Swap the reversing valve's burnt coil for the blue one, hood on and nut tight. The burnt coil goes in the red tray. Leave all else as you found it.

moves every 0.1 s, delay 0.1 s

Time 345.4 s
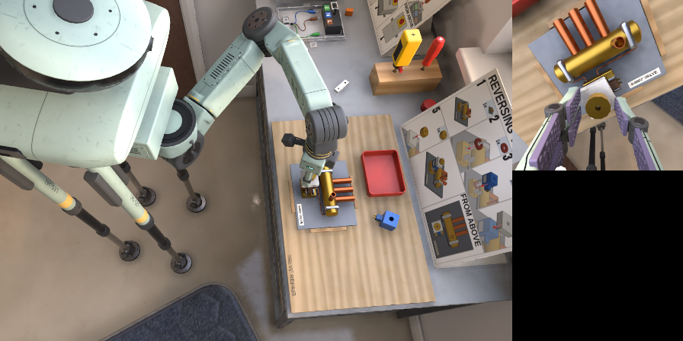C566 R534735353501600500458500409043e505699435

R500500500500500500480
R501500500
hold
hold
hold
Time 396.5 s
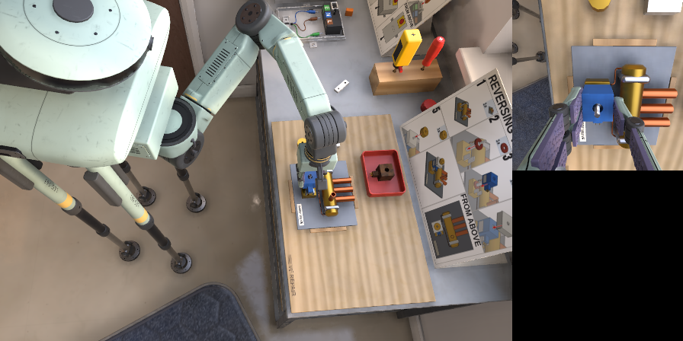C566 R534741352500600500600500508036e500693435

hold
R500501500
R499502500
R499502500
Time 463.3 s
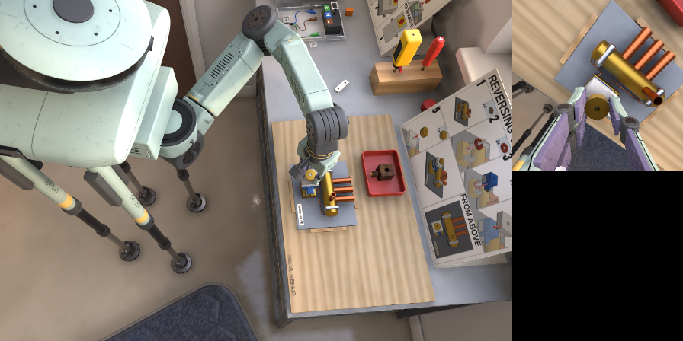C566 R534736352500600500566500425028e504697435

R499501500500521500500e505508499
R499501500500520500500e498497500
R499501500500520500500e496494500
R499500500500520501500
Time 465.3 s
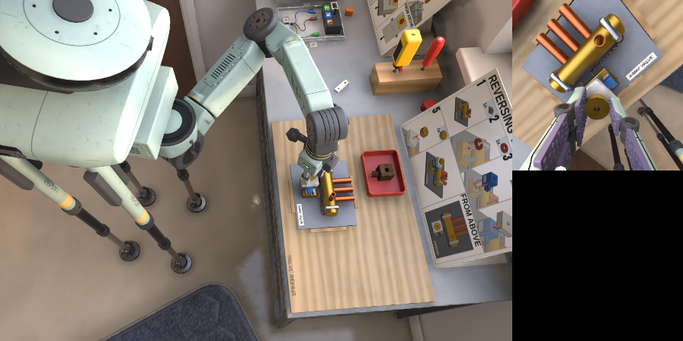C566 R534736352500600500434500425028e505700434

hold
R500501500500500500514
R500501500500500500513
hold
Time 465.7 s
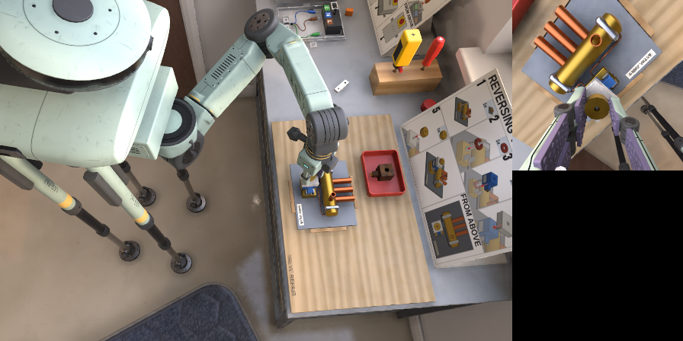C566 R534736352500600500432500427028e506700434

hold
R500500500500498500500
R500500501500486500500e493490501
R500499501500470500500
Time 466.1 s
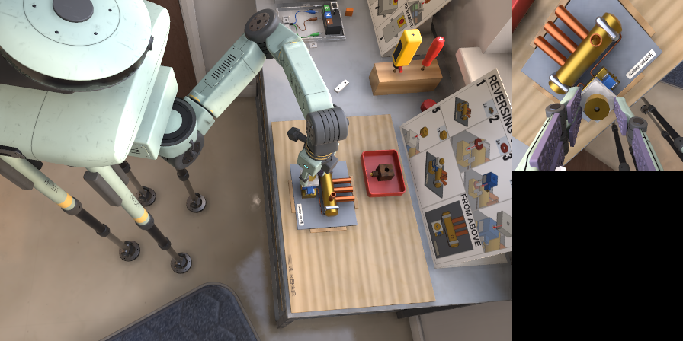C566 R534736352500600500432500426041e506700434

R500499500500460500500
R500500499500458500500
R500500500500458500500
R500500501500457500500e493490500
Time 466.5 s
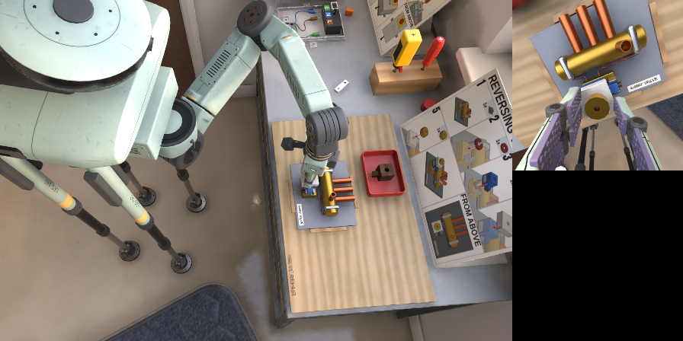C566 R534736352500600500475500403041e501693434

R500500500500457500500e496496501
R500500500500458500500e500502501
R500500500500457499500e502505501
R500500500500458499500e501503501
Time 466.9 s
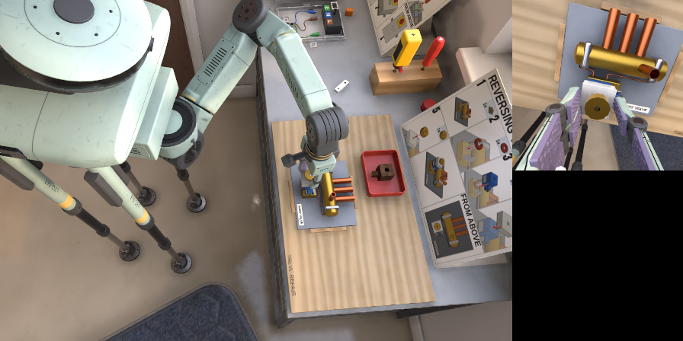C566 R534736352500600500536501407041e499689434

R500500500500458500500e501501501
R500500501500458500500e499499501
R500500501500458500500e500501501
R500500501500457500500e498499501
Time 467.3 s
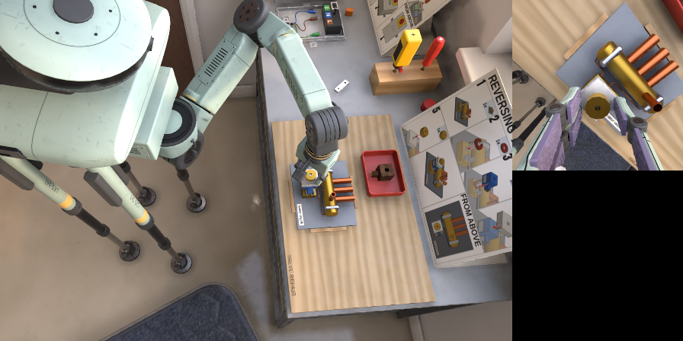C566 R534736352500600500583500444041e499690434

R500500500499458500500e500500501
R500500500500458500500e499499500
R500500500500458500500e500500500
R500500500500457500500e499499500
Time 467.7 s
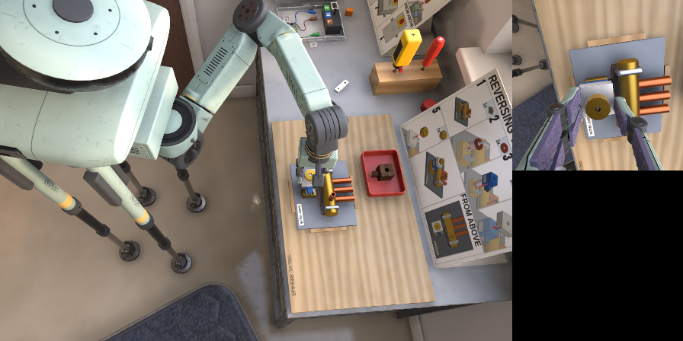C566 R534736353500600500600500502041e499690435

R500499500500457500500e500500500
R500500500500457500500e499499500
R500500500500458500500e500500500
R499500500500458500500e499498500
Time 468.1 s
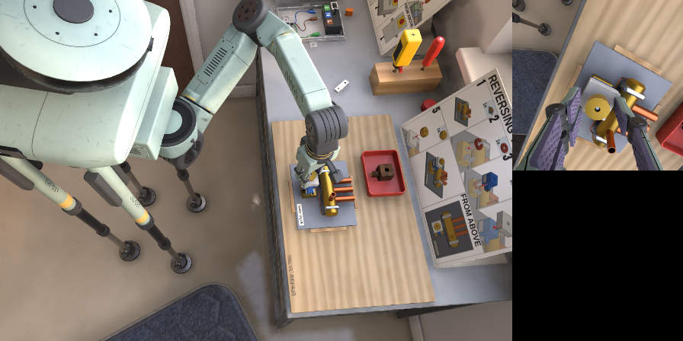C566 R534736353500600500581500559041e499690435

R499500500500458500500e500500500
R500500500500459500500e499499500
R501500500500471500500
R500500500500487500500
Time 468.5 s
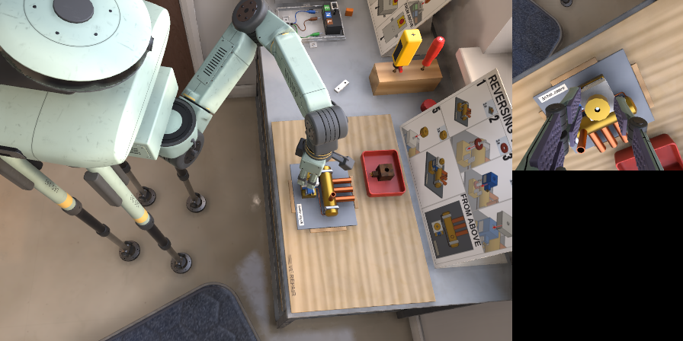C566 R533736353500600500534500594041e498689435

hold
hold
R500500500500500500481
hold
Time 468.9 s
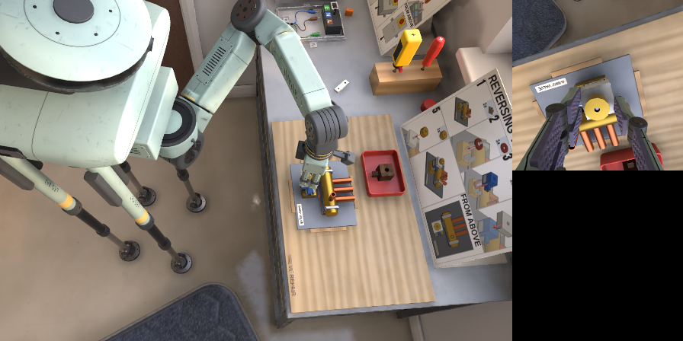C566 R533736353500600500522500597041e498688435

hold
hold
hold
hold
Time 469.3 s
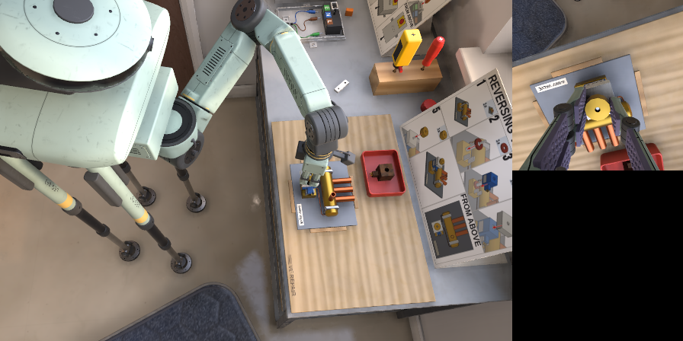C566 R533736352500600500522500598029e498688434

R501500500500501500492
R501500500500507500500
R501500500500514500500
R501500500500519499500
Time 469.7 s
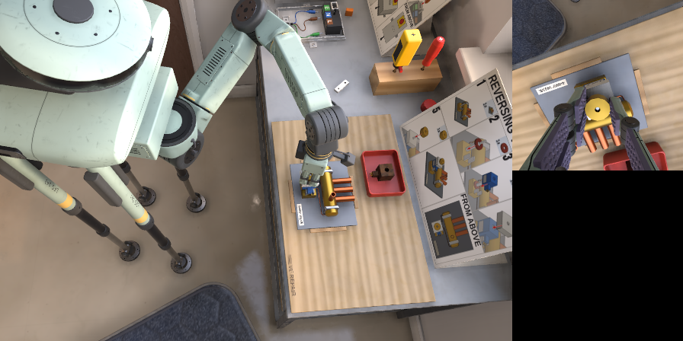C566 R533736353500600500529500596028e498689434

R500500500500520499500
R500500500500521500500
R501500500500521500500
R501500500500521500500
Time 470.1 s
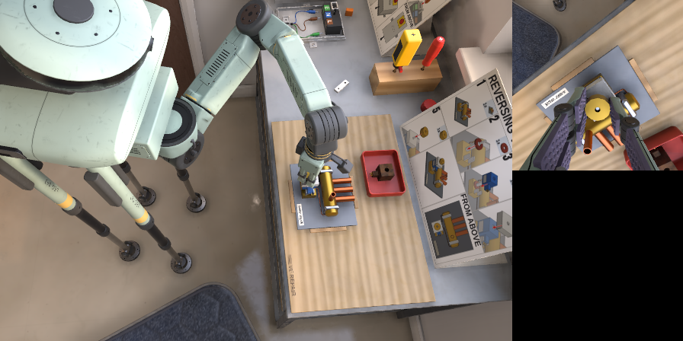C566 R533736353500600500555500584028e501693435

R501500499500520500500
R501500499500520500500
R500500499500520500500
R500500499500521500500e502502500
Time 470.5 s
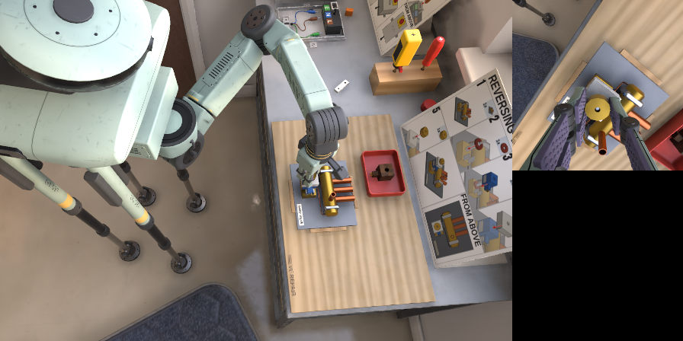C566 R534736353500600500577500564028e504697435

R501500499500521500500e498496500
R501500499500521500500
R501500499500520500500
R500500499500520499504e499498501
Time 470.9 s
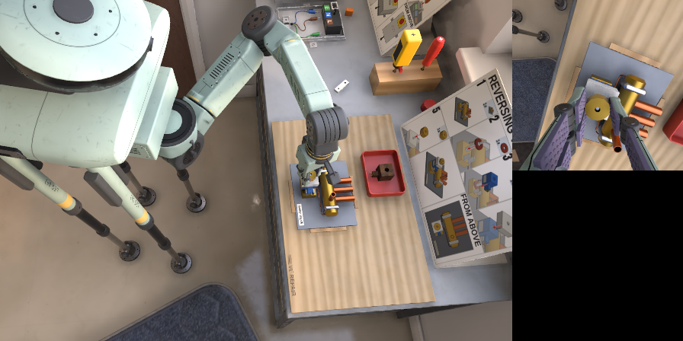C566 R534736353500600501592500539028e504698434

R500500499499520499500e495493501
R500500499499521499500
R500499499500521500500
R500499499500520500500e500497499
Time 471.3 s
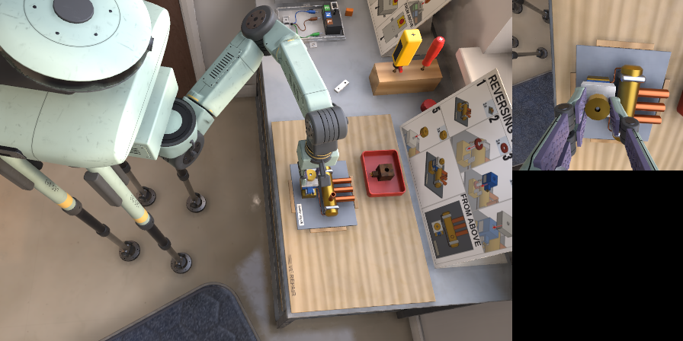C566 R534736353500600500599500511027e504698435

R500499499500520500500e496491500
R500499500500520500500
R500499500500521500500
R500499500500520500500e503506499
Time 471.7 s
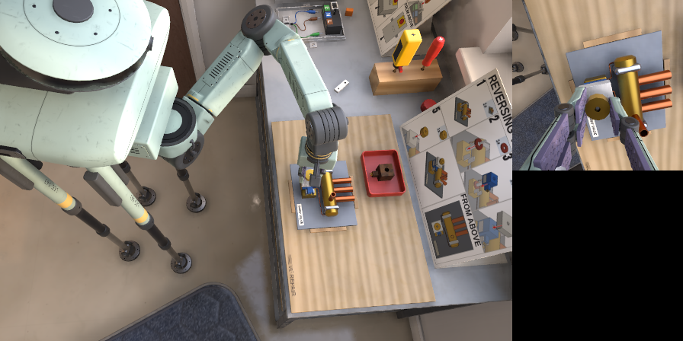C566 R534736353500600500598500482027e504698435

R500499500500520500500e497494500
R500499500500520500500e496493500
R500499500500520500500
R500499500500520500500e503505499
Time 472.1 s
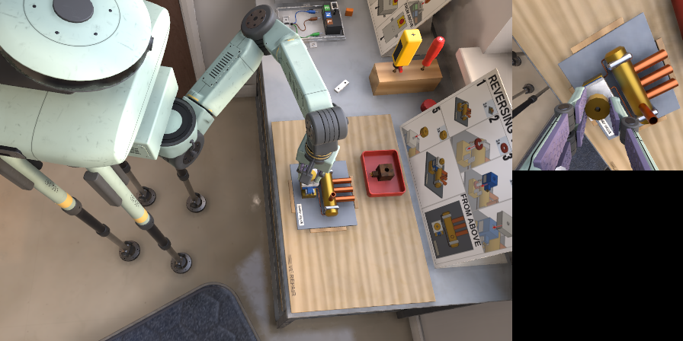C566 R534736353500600500589500455027e504698435

R500499500500521500500e498495500
R500499500500520500500e497493500
R500499500500520500500
R500499500500520500500
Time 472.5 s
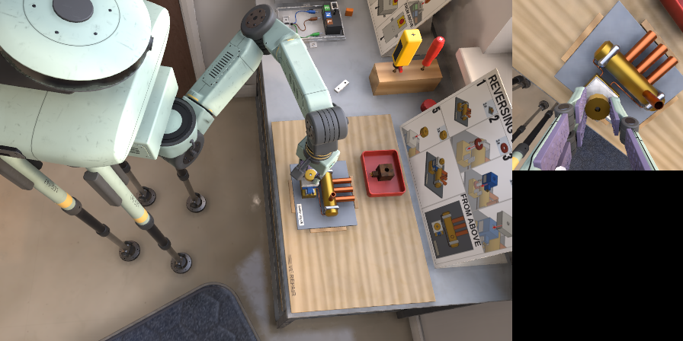C566 R534736352500600500572500430027e503697435

R500499500500520500500e502503499
R500499499500520500500e496493499
R500499499500520500500
R500499500500520500500
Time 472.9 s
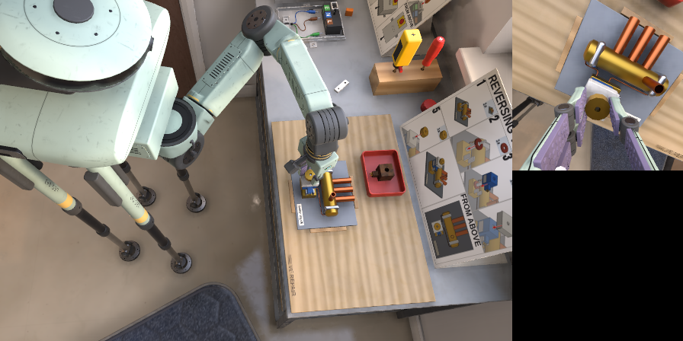C566 R534736352500600500548500413027e504698435

R500499500500520500500e502500499
R500499499500520500500e496491500
R500499499500520500500
R500499499500520500500
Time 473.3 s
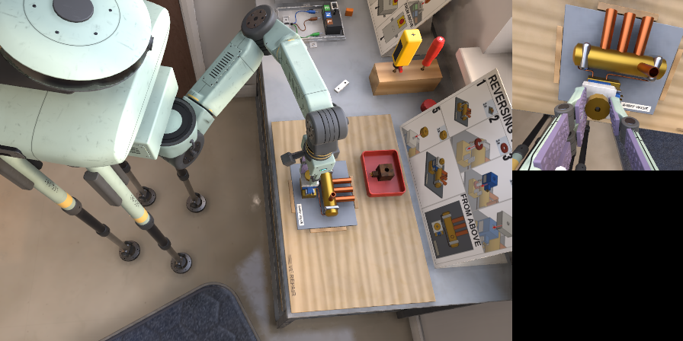C566 R534736352500600500521500402027e504698435

R500499499500520500500e505507498
R500499499500520500500e499496499
R500499499500520500500e496492500
R500499499500521500500
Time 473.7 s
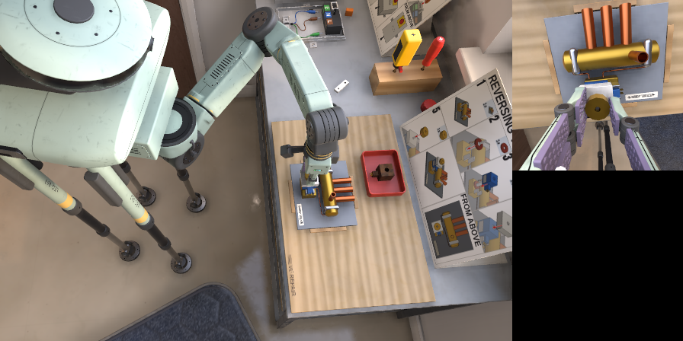C566 R534736352500600500493500400027e504699435

R500499500500521500500
R500499500500520500500e499497499
R500498499500520500500e496490500
R500498499500520500500
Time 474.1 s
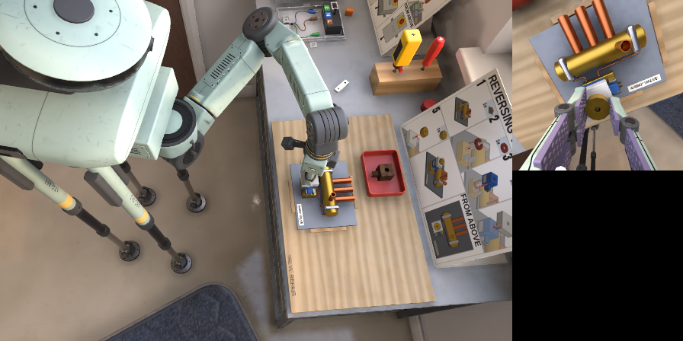C566 R534736352500600500463500407027e504699435

R500499500500520500500
R500499500500520500500
R500499500500519500500
R500499500500514500500
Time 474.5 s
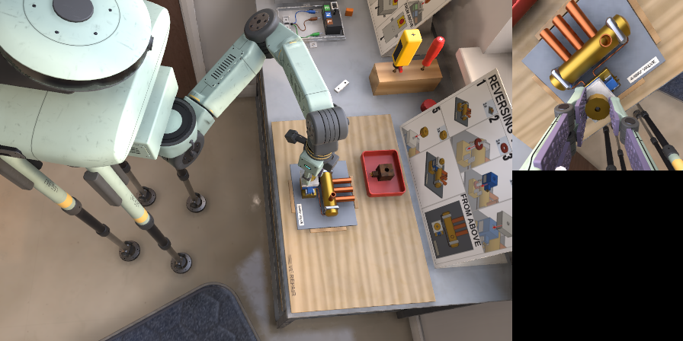C566 R534736352500600500441500419027e505700435

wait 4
R500498500
hold
hold
R500498500500500500514
hold
hold
hold
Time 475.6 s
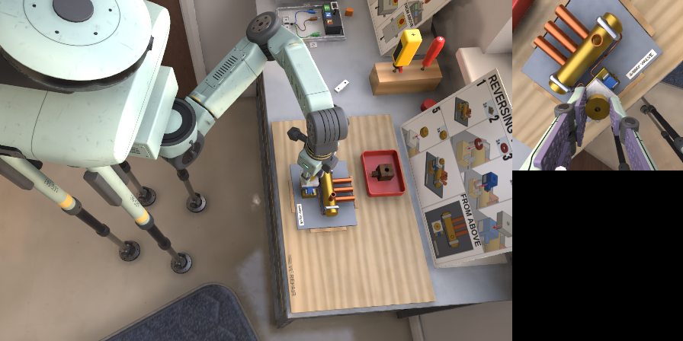C566 R534736352500600500432500427027e507703434

hold
hold
hold
R500500500
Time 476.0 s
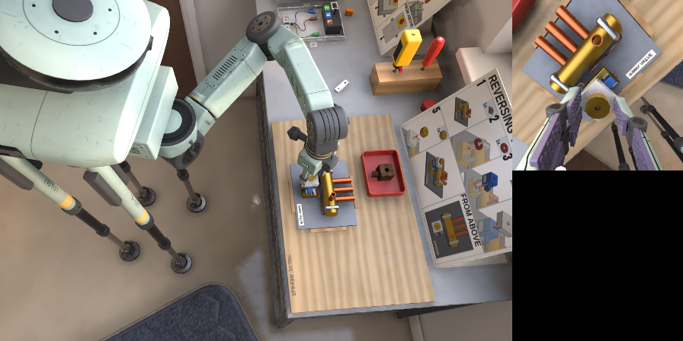C566 R534736352500600500432500427041e507702434

R500500500500494500500
R500500500500478500500e491486501
R500500501500464500500
R499500501500458500500
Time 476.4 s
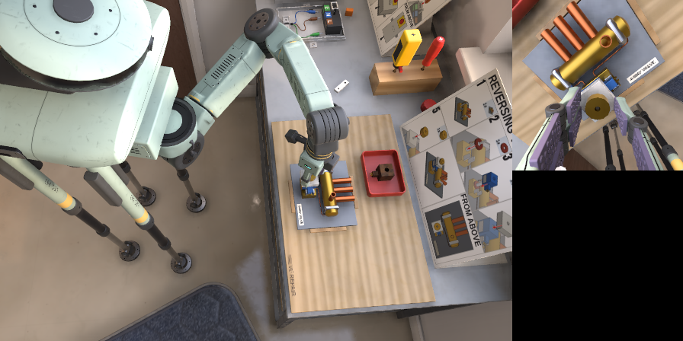C566 R534736352500600500442500419041e505700434

R499500500500458500500
R499501500500458500500
R500500500500458500500e493489500
R500499500500458500500e496493500
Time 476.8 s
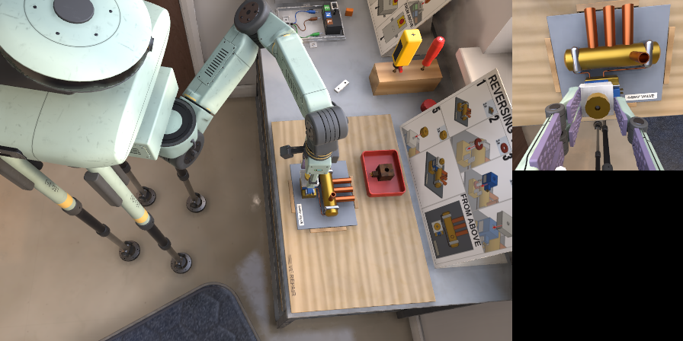C566 R534736352500600500506500400041e500691435

R501499500500458500500e500500500
R501500500500458500500e498498500
R500500500500458500500e501502501
R499500500500457500500e498497501
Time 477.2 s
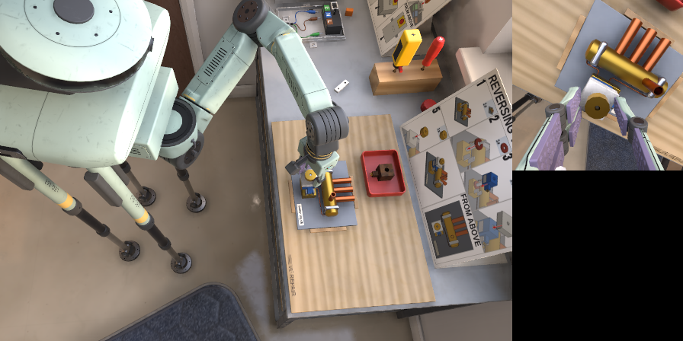C566 R534736352500600500563500422041e499690434

R499500500500459500500e500502501
R500500500500458500500e501502501
R501500500500458500500e502504501
R500500501500458500500e500500501
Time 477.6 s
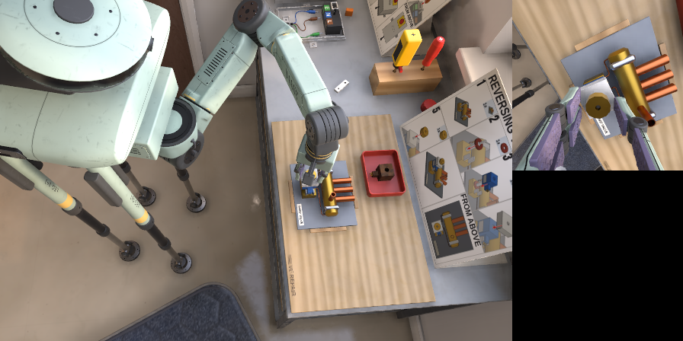C566 R534736352500600500596500472041e499690434

R500501501500458500500e500502501
R500500500500458499500e499498500
R500500499500458500500e500500500
R500499500500457500500e499498500
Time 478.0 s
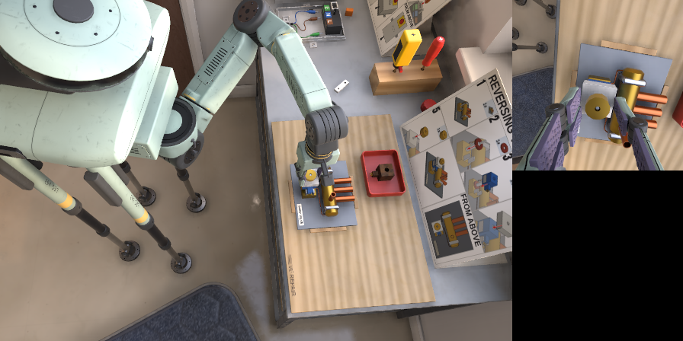C566 R534736352500600500595500532041e499690435

R500500500500458500500e500501500
R500500500500458500500e499498500
R500500500500457500500e500500500
R500500501500458500500e498498500
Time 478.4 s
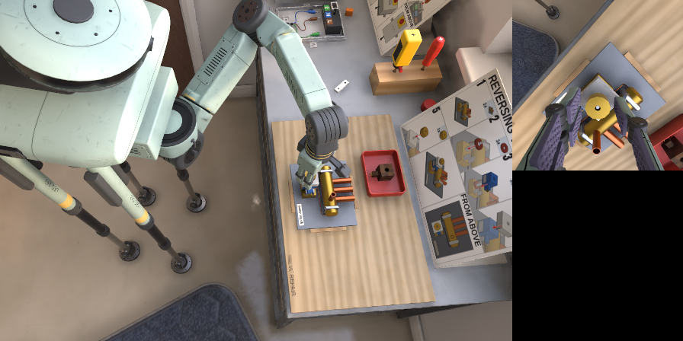C566 R534736352500600500559500580041e499690434

R500501500500464500500e502505501
R500500500500479500500
hold
hold
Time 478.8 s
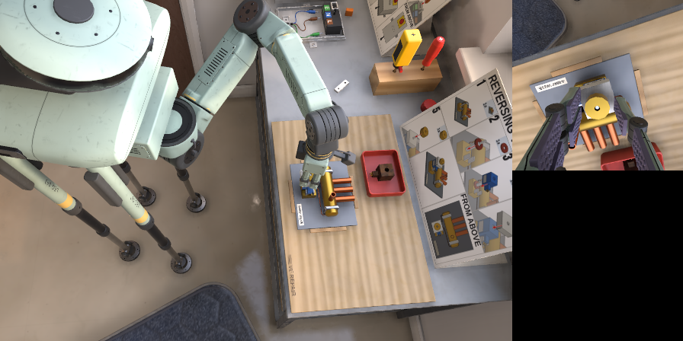C566 R534736353500600500522500597041e499691435

hold
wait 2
R500501500
hold
hold
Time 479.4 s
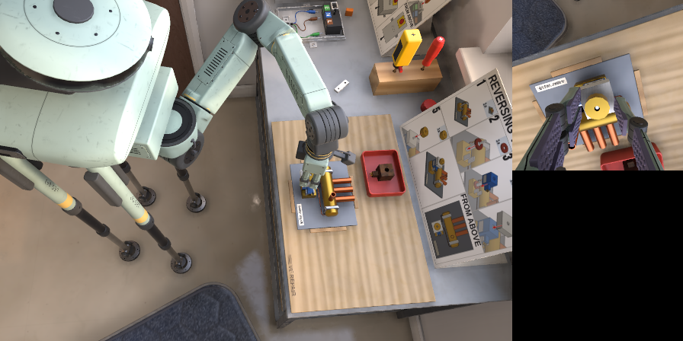C566 R534736353500600500523500597041e499690435

hold
R500500500500500500480
hold
hold
hold
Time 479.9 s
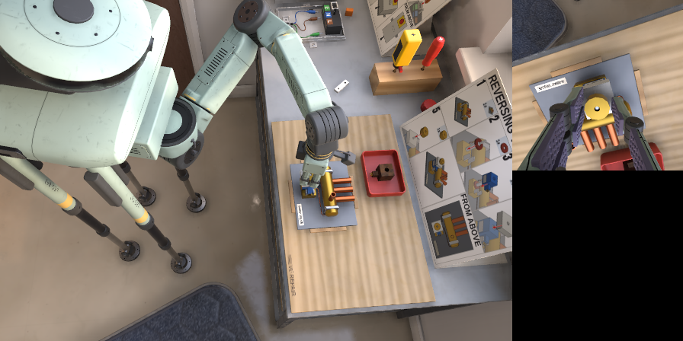C566 R534736353500600500523500597031e499690435

hold
hold
R500500500500502500493
R500500500500507500504
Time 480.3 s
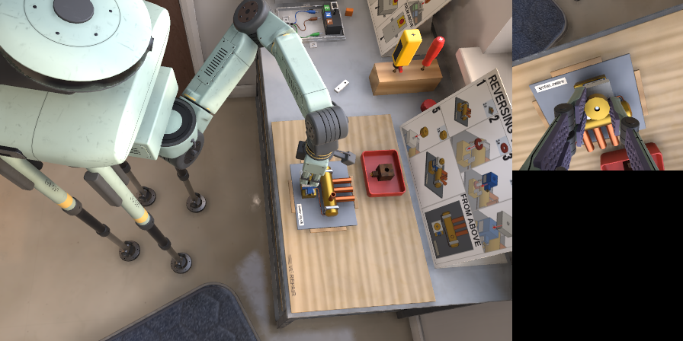C566 R534736353500600500523500597028e499690435

R500500500500512500500
R500500500500514500500
R499500500500514500500
R499499500500513500500
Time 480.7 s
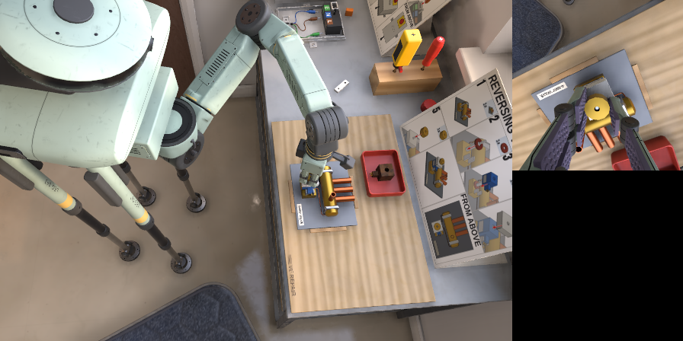C566 R534736353500600500538500592027e500693435

R499499500500513500500
R500499500500514500500
R500499500500514500500
R500499500500514500500
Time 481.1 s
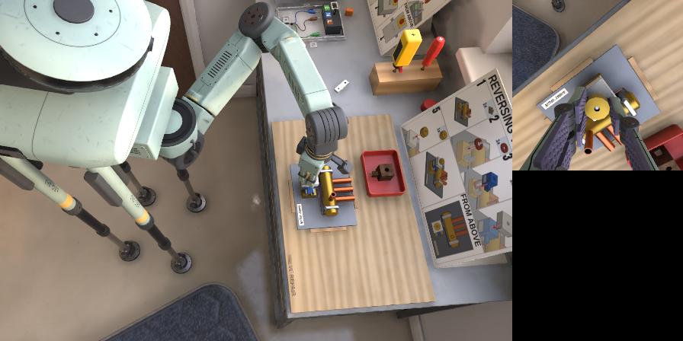C566 R534736353500600500556500583027e502695435

R500499500500514500500
R500499500500514500500
R500499500500514500500
R499499500500513500500e499498500
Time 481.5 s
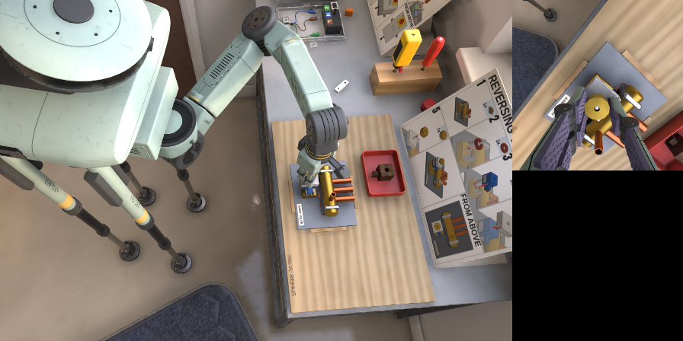C566 R534736353500600500569500572027e504698435

R499499500500513500500e495492501
R499499500500514500500
R499500500500514500500
R499499500500514500500
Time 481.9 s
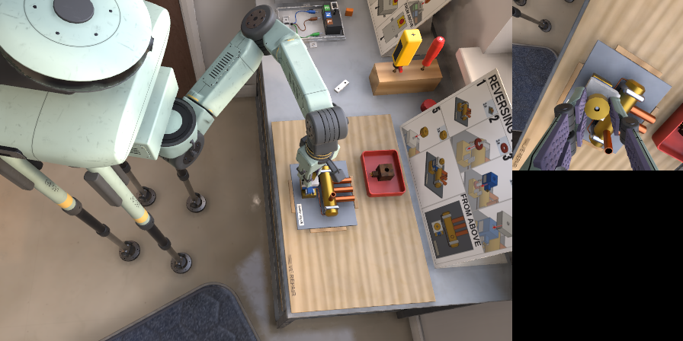C566 R534736353500600500584500555027e504698435

R499500500500513500500e502502500
R499500500500514500500e497494500
R499500500500514500500e495491500
R499500500500513500500
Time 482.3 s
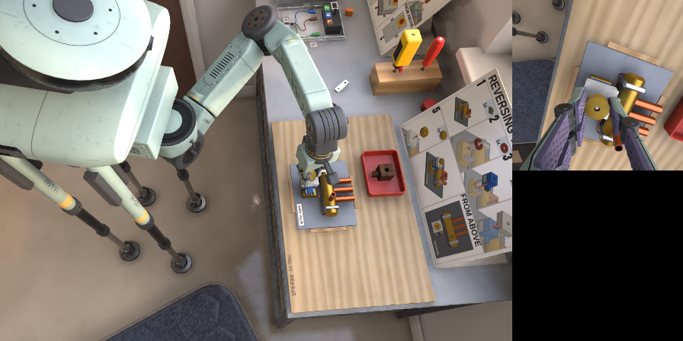C566 R534736353500600500593500537027e504698435

R499500500500513500500
R499500500500514500500
R499500500500514500500e502503499
R499500500500514500500e497494500
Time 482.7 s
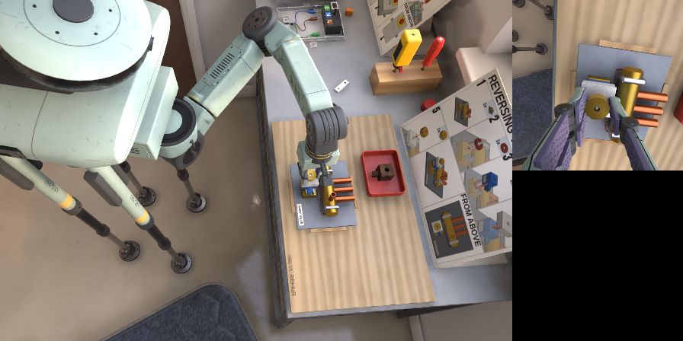C566 R534736353500600500598500521027e504699435

R499500500500514500500e495491500
R499500500500514500500
R499500500500513500500
R499500500500514500500
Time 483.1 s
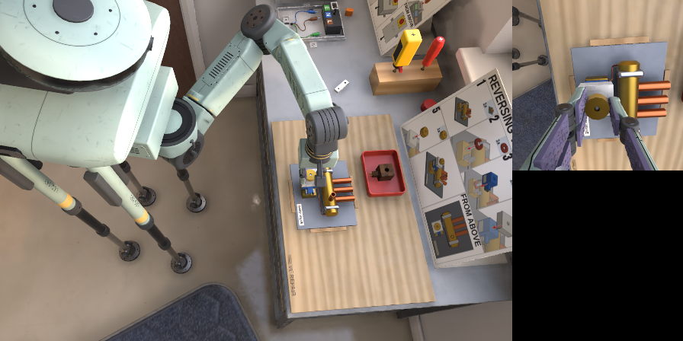C566 R534736352500600500600500499027e503697435

R499500500500514500500
R499500500500514500500e502502499
R499500500500513500500e496493500
R499500500500513500500e494490500
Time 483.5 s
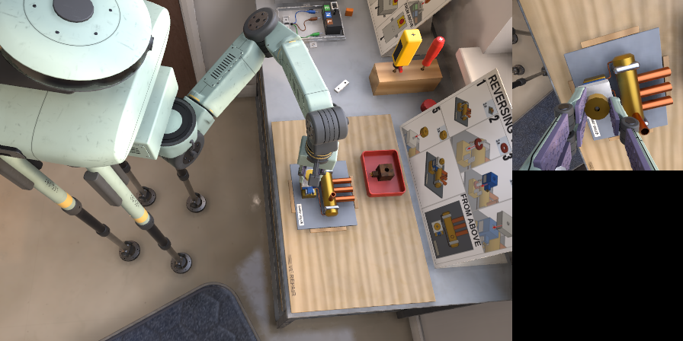C566 R534736352500600500598500479027e505700435

R499499500500514500500
R499499500501514500500
R499499500501514500500
R499500500500514500500e502503500
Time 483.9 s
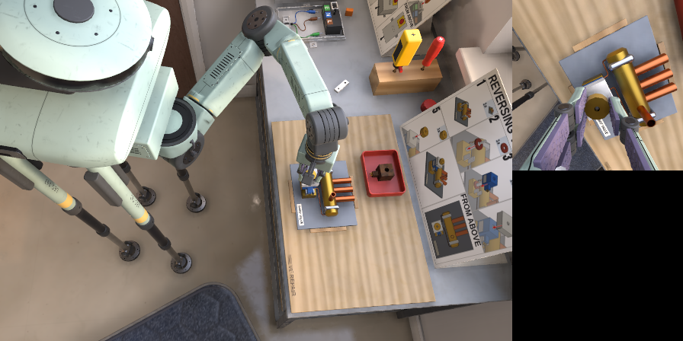C566 R534736352501600500592500461027e504698435

R499500500500514500500e497495501
R499500500500513500500e494491501
R499500500500513501500
R499499500500514501500
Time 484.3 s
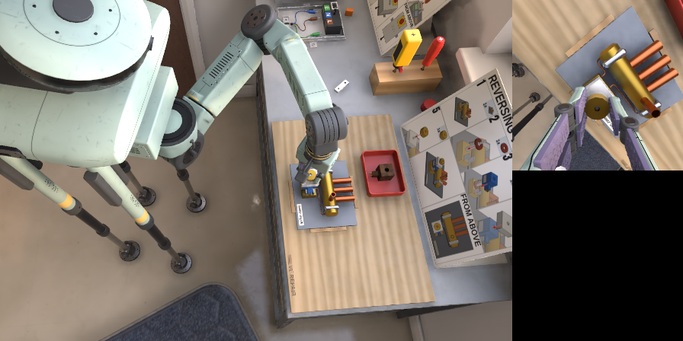C566 R534736352501600500582500443027e504697435

R499499500500514500500
R499500500500514500500e502502500
R499500500500514500500e497494500
R499500500500514500500e494491500
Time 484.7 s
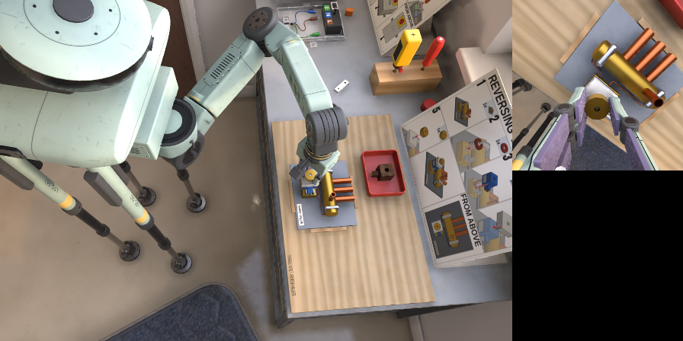C566 R534736352501600500569500428027e505699435

R499499501500513500500
R499499500500513500500
R499499500500513500500
R499499500500514500500
